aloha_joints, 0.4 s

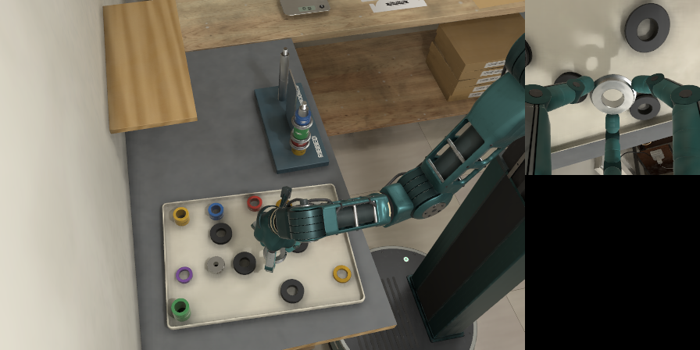R joints -9 16 88 -36 -85 -119, 507 3 72, 0 0 -100, -57 82 0, 50, tips 0 -33 152, 29 17 152, -29 17 152. Torso joints 836. Base. Camera 645 484 1124, -12 -55 -83, -98 19 2
[-0.160, 0.283, 1.537, -0.624, -1.488, -2.078, 0.34, 0.000, -0.033, 0.152, 0.029, 0.017, 0.152, -0.029, 0.017, 0.152, 0.836, 0.000, 0.000, 0.000]

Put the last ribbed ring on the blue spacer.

[-0.077, 0.291, 1.630, -0.600, -1.555, -2.166, 0.24, 0.000, -0.025, 0.149, 0.019, 0.011, 0.149, -0.020, 0.011, 0.149, 0.836, 0.000, 0.000, 0.000]
